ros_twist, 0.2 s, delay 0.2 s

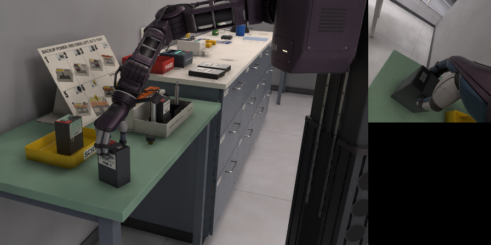R 545 15 87, 0 0 -100, 72 70 0, 41, tips 13 13 104, 20 68 105, 6 67 105, -9 34 54, -18 33 49. Base. Camera 548 866 484, -19 -92 -35, -98 19 4

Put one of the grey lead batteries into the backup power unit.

twist: {linear: {x: 0.006, y: -0.002, z: 0.036}, angular: {x: 0.00, y: 0.00, z: 0.00}}
gripper: {position: 0.026}
thumb: {thumb_x: 0.000, thumb_y: 0.000, thumb_z: 0.000}
index: {index_x: 0.000, index_y: 0.000, index_z: 0.000}
middle: {middle_x: 0.000, middle_y: 0.000, middle_z: 0.000}
ring: {ring_x: 0.000, ring_y: 0.000, ring_z: 0.000}
little: {little_x: -0.001, little_y: 0.000, little_z: -0.005}
cmd_vel: {linear: {x: 0.000, y: 0.000}, angular: {z: 0.00}}
